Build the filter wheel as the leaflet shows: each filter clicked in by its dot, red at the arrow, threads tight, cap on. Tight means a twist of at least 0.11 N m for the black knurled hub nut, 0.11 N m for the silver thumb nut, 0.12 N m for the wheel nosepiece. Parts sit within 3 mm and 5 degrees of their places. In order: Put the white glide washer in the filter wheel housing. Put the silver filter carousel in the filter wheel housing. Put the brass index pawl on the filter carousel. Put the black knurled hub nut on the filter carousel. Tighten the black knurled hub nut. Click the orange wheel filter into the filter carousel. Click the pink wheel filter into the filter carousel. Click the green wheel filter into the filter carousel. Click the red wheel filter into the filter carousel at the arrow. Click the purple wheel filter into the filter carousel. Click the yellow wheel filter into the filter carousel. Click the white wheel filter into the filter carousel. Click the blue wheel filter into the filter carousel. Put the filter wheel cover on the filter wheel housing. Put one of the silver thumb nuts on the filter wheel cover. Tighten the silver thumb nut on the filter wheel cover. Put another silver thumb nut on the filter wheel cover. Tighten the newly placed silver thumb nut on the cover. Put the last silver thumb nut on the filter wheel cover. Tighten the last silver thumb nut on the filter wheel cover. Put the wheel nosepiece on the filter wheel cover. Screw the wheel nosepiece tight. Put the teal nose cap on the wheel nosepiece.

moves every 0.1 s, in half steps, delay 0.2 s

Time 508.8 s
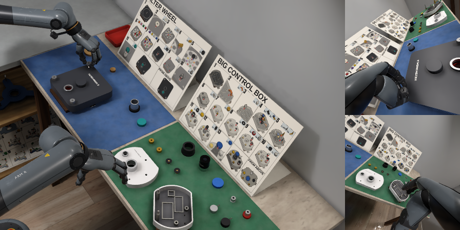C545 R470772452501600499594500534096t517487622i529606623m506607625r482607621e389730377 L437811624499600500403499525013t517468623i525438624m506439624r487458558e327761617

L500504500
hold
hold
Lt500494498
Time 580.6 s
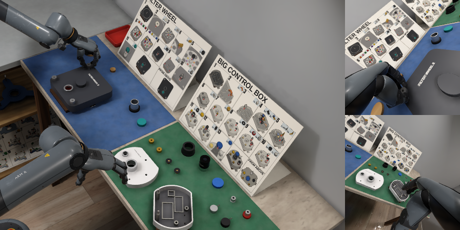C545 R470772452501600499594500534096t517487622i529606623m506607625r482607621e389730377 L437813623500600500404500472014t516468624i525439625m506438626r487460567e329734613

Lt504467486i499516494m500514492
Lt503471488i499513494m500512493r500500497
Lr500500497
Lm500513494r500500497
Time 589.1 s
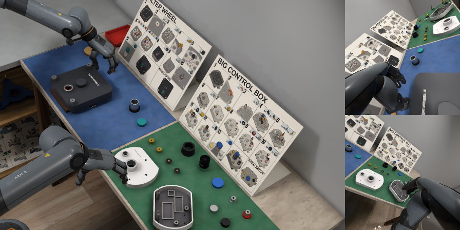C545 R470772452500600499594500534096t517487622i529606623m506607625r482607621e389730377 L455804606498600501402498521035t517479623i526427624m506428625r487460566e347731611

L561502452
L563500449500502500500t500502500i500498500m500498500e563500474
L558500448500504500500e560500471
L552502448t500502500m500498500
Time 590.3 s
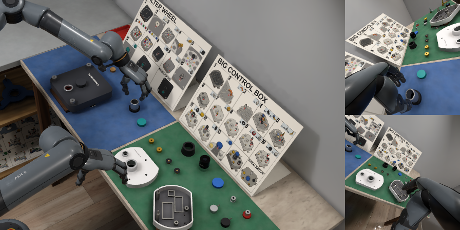C545 R470772452501600499594500534096t517487622i529606623m506607625r482607621e389730377 L486811580498600501404498526044t516483623i526423624m506423625r487460566e379736598

L500524500
L502520499
L502514499
L502510499
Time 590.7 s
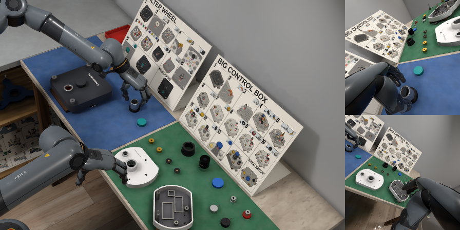C545 R470772452501600499594500534096t517487622i529606623m506607625r482607621e389730377 L486818580498600501404498526044t516483623i526423624m506423625r487460566e381738598

L500504500
hold
hold
hold
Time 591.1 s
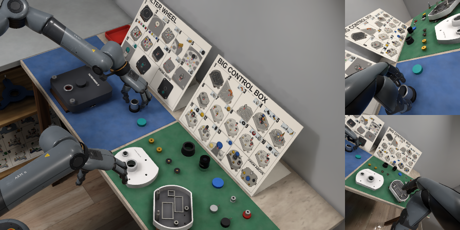C545 R470772452500600499594500534096t517487622i529606623m506607625r482607621e389730377 L487820580498600501403498526044t516483623i526423624m506423625r487460566e381740598

Lt500497500i500502500m500503500
L498500501t501497500i500501500m500502499
Lt501493499i500503500m500503499r500500498
Lt500496500i500504500m500504500r500500501
Lt500497500r500500501
Lt500498500i500504500m500504500
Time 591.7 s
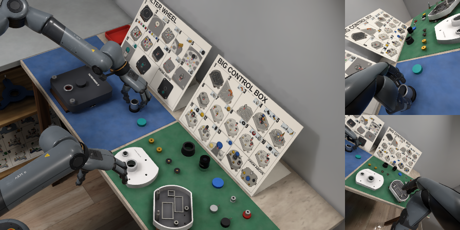C545 R470772452500600499594500534096t517487622i529606623m506607625r482607621e389730377 L486820580499600501403498526036t517478623i526425624m506426624r487460565e381740598

Lt500497500i500504500m500504500
hold
Lt500499500i500500501m500501500
Lt500495499i500501500m500502499r500500498
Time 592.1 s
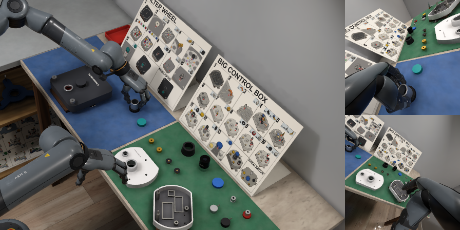C545 R470772452500600499594500534096t517487622i529606623m506607625r482607621e389730377 L486820580499600501403498526029t517476623i526430624m506431624r487460567e381740598

Lt501491498i500503499m500504499r500500497
Li500504499r500500497
Lt500492499i500505499m500505499r500500497
L499498498r500500497
Lt500492498m500505498r500500497
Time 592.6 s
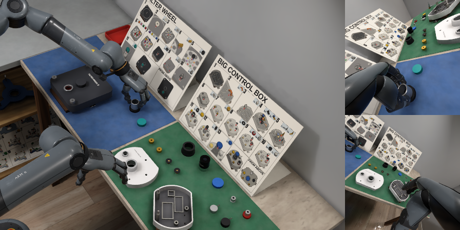C545 R470772452500600499594500534096t517487622i529606623m506607625r482607621e389730377 L486820580499600501403498526026t517474623i526431624m506432624r487460564e381740598

Lt501490498i500505499m500506498r500500497
Lt501491498r500500497
hold
Lm500505499r500499498
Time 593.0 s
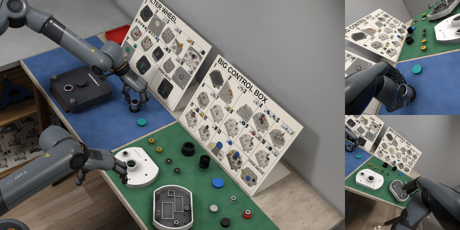C545 R470772452500600499594500534096t517487622i529606623m506607625r482607621e389730377 L486820580499600501403498526025t517474623i525432624m506433624r487460560e381740598

hold
Li500504500r500499499
L498494501t501492499r500499499
L499486502t501493499m500504499r500499499
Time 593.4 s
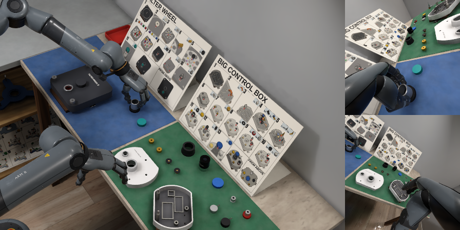C545 R470772452500600499594500534096t517487622i529606623m506607625r482607621e389730377 L486820580499600501403498526025t517474623i525432624m506433625r487459558e381740598

L499472502t501494499i500503499m500503499
L499462502t501496499i500501499r500500501
L498452501t501497499m500502499r500500503e490476501
L496444501t500498500i500501500r500501504e488472501
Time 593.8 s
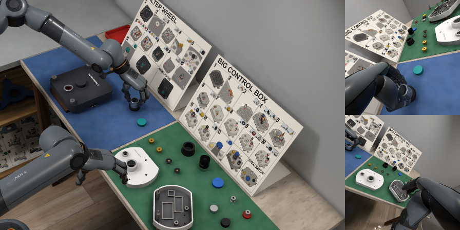C545 R470772452500600499594500534096t517487622i529606623m506607625r482607621e389730377 L486817580499600501403498526025t517474624i525432625m506433625r486458556e380738598

L486438502t500496499e479470506
L473442499t500492499i500503500m500504499e466470512
L451462503i500503499m500503499r500500499e452472522
L430484509t500494499r500499498e438476530
